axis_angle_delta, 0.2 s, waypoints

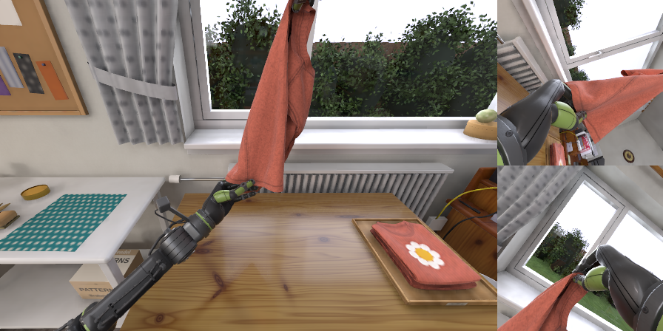R 568 -91 640, 75 13 -65, 64 9 76, 0, tips 15 41 125, 22 52 126, 4 49 126, -12 47 122, -28 49 109. L 525 -4 273, 6 -90 44, -100 -6 1, 0, tips 14 -39 123, 22 -50 126, 3 -45 124, -12 -47 122, -28 -49 110. Base. Head 0 29. Camera 113 0 542, 88 0 -48, 0 -100 0

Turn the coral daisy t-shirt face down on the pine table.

right position: 0.2 -0.8 -0.4; rotation: -0.12 -0.73 0.67 0.8; gripper: 0.0; thumb: 0.6 4.3 -2.6; index: -0.4 -2.6 -1.3; middle: 0.1 -1.3 -0.8; ring: 0.0 0.1 0.0; little: 0.0 0.1 0.0
left position: 0.0 1.0 0.5; rotation: 0.98 0.00 0.19 6.6; gripper: 0.1; thumb: 0.7 -3.8 -2.2; index: -0.3 2.6 -1.3; middle: 0.3 0.8 -0.5; ring: 0.0 -0.1 0.0; little: 0.0 0.0 0.0
base: 0.0 0.1 0.0
head: -0.1 0.1
